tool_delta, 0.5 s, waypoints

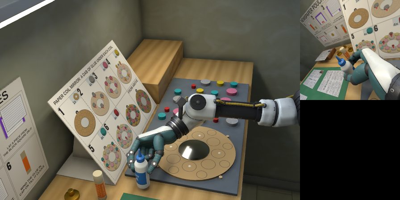R -65 613 642, -29 43 -86, -94 3 33, 29, tips 15 24 124, 24 68 125, 6 70 125, -10 43 56, -22 42 51. Base. Camera 684, -4 53 85, 100 7 0

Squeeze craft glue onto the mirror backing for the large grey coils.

R491498504500501501485t502520495i498488497m500491497r500500500l500500500 B500500500
